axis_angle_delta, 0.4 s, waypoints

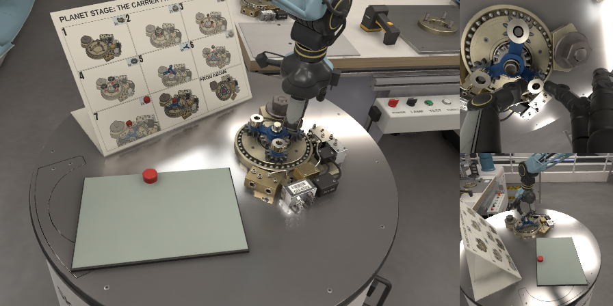R 747 568 77, 9 16 -98, 44 88 18, 26, tips 0 -27 176, 30 103 173, 0 23 178, -30 94 176. Base. Camera 508 -99 584, 10 73 -67, 99 -8 7

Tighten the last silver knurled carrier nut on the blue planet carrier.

position: -0.2 0.2 0.4; rotation: 0.00 0.00 1.00 24.8; gripper: 3.2; thumb: 0.0 -0.3 -0.1; index: 0.0 0.2 -0.2; middle: 0.0 0.3 -0.1; ring: 0.0 0.4 -0.1
base: 0.0 0.0 0.0
